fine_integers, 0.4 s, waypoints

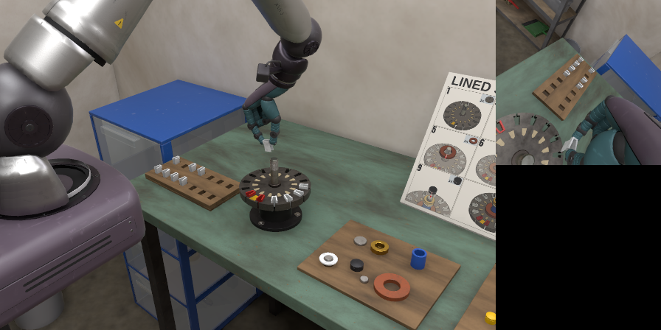R 550 38 161, 3 -16 -99, -11 98 -17, 5, tips 15 32 124, 16 59 125, 7 45 63, -10 43 56, -22 42 51. Base. Camera -128 -538 592, 64 60 -48, 66 -75 -6
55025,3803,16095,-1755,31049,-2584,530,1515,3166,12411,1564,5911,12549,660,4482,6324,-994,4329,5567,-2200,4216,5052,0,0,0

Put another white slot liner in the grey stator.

55793,-2334,14723,-9869,28784,-3241,0,1600,4535,11979,1765,4574,12033,655,4481,6310,-1005,4351,5556,-2162,4218,5041,4,3,0
